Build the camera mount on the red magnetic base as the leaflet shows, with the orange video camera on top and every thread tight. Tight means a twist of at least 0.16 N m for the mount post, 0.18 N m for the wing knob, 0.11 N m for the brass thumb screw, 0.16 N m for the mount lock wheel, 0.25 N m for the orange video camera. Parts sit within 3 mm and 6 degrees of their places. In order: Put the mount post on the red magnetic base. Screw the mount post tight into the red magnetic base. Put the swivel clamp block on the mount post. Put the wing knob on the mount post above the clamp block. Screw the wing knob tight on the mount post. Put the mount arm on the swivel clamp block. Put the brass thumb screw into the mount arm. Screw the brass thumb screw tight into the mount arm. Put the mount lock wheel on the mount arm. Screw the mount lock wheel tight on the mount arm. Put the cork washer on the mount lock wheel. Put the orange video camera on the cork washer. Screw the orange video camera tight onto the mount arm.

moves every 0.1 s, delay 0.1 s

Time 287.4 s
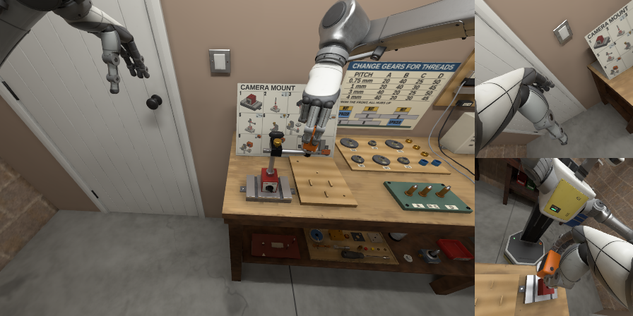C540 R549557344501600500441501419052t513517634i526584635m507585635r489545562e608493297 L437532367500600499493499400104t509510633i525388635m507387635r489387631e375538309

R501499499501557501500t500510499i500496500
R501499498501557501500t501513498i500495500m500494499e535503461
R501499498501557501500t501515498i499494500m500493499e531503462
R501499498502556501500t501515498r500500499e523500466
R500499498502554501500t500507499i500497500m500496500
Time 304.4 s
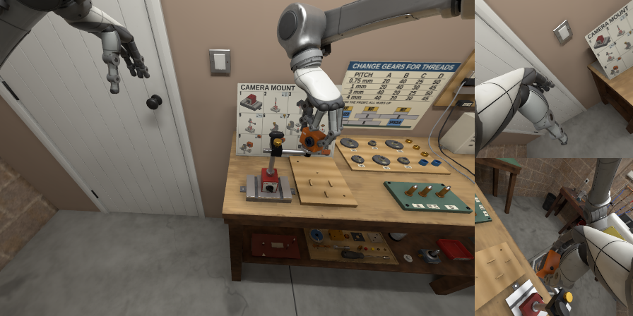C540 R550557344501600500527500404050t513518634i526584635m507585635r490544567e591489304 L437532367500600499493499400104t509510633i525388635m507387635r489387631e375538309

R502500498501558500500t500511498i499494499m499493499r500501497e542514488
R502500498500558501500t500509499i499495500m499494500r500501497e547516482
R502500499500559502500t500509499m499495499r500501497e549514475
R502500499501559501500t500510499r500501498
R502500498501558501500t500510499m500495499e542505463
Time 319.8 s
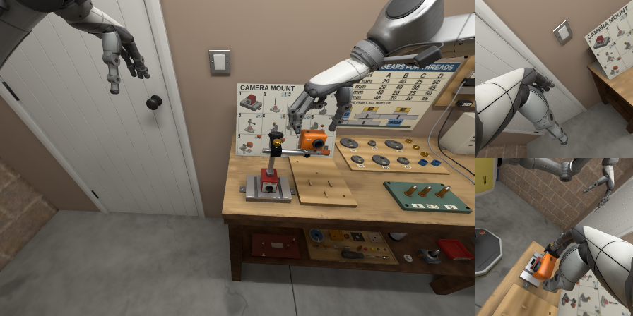C540 R549552345500600500400500504069t512508634i526593636m507593635r489543568e626493278 L437532367500600499493499400104t509510633i525388635m507387635r489387631e375538309

R514467486
R519468481r500500501
R522473479
R522478479
R518484483
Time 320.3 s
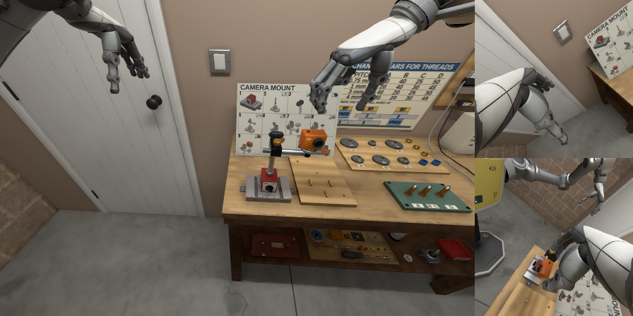C540 R557535337500600501400500504069t512508634i526593636m507594635r489544571e630491268 L437532367500600499493499400104t509510633i525388635m507387635r489387631e375538309

R513489487
R508493491
R504497495
hold
hold
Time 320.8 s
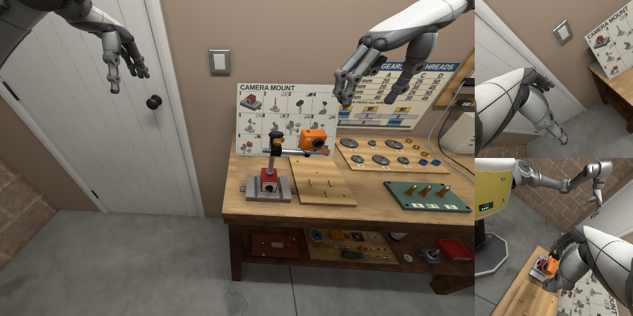C540 R563530331500600500400500504069t512508634i526593636m507594635r489544571e633492262 L437532367500600499493499400104t509510633i525388635m507387635r489387631e375538309

hold
R500499498
hold
hold
hold
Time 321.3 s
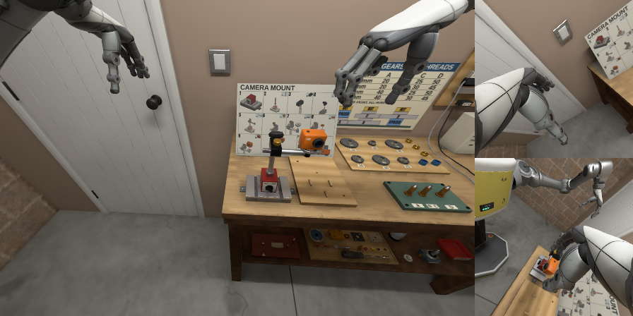C540 R563530331500600500400500504069t512508634i526593636m507594635r489544571e633492262 L437532367500600499493499400104t509510633i525388635m507387635r489387631e375538309

hold
hold
hold
hold
hold
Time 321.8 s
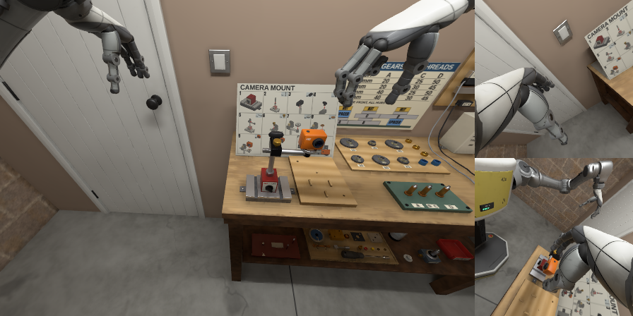C540 R563530331500600500400500504069t512508634i526593636m507594635r489544571e633492262 L437532367500600499493499400104t509510633i525388635m507387635r489387631e375538309

done
